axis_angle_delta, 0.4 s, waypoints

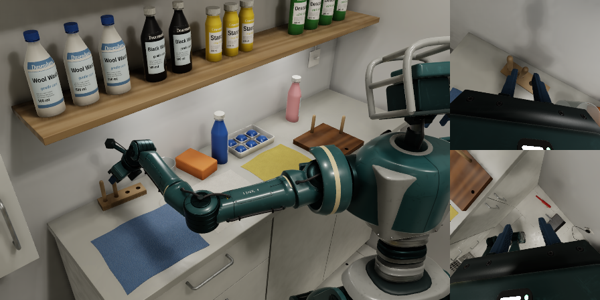R 340 -338 215, 35 0 -94, -1 -100 -1, 55. L 388 767 112, 47 46 -75, 72 -69 2, 31. Base. Camera -704 632 916, 81 -17 -56, -20 -98 0

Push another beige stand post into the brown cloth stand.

right position: 0.0 0.0 0.0
left position: 2.0 2.0 -3.3; rotation: 0.27 -0.96 0.10 0.1
base: 0.0 0.0 0.0
